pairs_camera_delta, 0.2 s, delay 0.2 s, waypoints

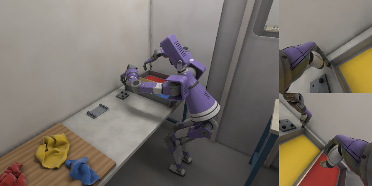R 92 -253 1874, 2 85 52, -91 -19 36, 39, tips 15 20 125, 21 74 126, 4 74 126, -13 75 122. L -149 -114 1835, 2 85 53, 79 31 -53, 0, tips 13 -48 122, 21 -51 125, 4 -50 124, -13 -51 122. Base. Camera 1760, -2 -85 -52

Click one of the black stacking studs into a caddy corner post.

R: position x=-1 y=+0 z=+1 rotation rx=+0.0 ry=+0.5 rz=+0.4 grip=-1 thumb thumb_x=+0 thumb_y=+0 thumb_z=+0 index index_x=-1 index_y=+0 index_z=+0 middle middle_x=+0 middle_y=+0 middle_z=+0 ring ring_x=+0 ring_y=-2 ring_z=+0 | L: position x=+1 y=+10 z=+7 rotation rx=+0.0 ry=+0.1 rz=-0.1 thumb thumb_x=+6 thumb_y=-29 thumb_z=-18 index index_x=-1 index_y=+21 index_z=-11 middle middle_x=+1 middle_y=+8 middle_z=-4 ring ring_x=+0 ring_y=+0 ring_z=+0 | base forward=-1 left=+0 turn_left=+0.0
